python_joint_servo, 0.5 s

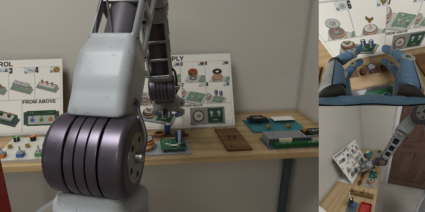R joints -18 36 123 -10 -35 94, 915 225 102, 75 34 -56, 42 -91 0, 46, tips 18 -31 147, 18 31 147, -18 31 146, -18 -31 147. Torso joints 380. Base. Camera -15 -300 476, 81 49 -32, 51 -86 -2
arm.servo_j([-0.310, 0.629, 2.145, -0.171, -0.614, 1.643])
arm.gripper.move(0.046)
arm.move_thumb(0.018, -0.031, 0.147)
arm.move_index(0.018, 0.031, 0.147)
arm.move_middle(-0.018, 0.031, 0.146)
arm.move_ring(-0.018, -0.031, 0.147)
torso.move(0.380)
base.move(0.000, 0.000, 0.000)

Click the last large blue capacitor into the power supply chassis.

arm.servo_j([-0.347, 0.702, 2.157, -0.014, -0.695, 1.576])
arm.gripper.move(0.035)
arm.move_thumb(0.018, -0.026, 0.147)
arm.move_index(0.018, 0.025, 0.146)
arm.move_middle(-0.018, 0.026, 0.147)
arm.move_ring(-0.018, -0.026, 0.147)
